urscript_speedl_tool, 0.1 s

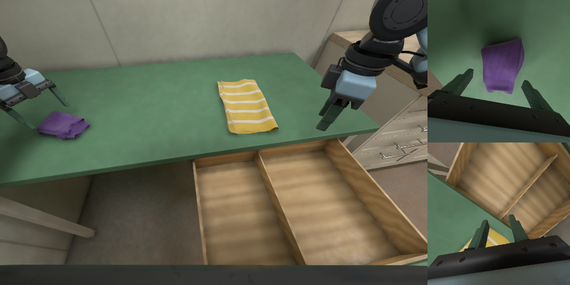R 263 261 286, 0 100 0, -48 0 -87, 44. L -540 349 405, 0 100 0, 40 0 92, 106. Base. Head 0 51. Camera 1243, 0 78 63, 100 0 0

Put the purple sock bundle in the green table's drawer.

speedl(in_tool([0.000, 0.000, 0.000, 0.00, 0.00, 0.00]), a=5) # right
rq_move(153) # right
speedl(in_tool([0.008, 0.002, 0.005, 0.00, 0.00, 0.00]), a=5) # left
rq_move(9) # left
set_base([0.000, 0.000, 0.00])
set_head([0.00, 0.00])
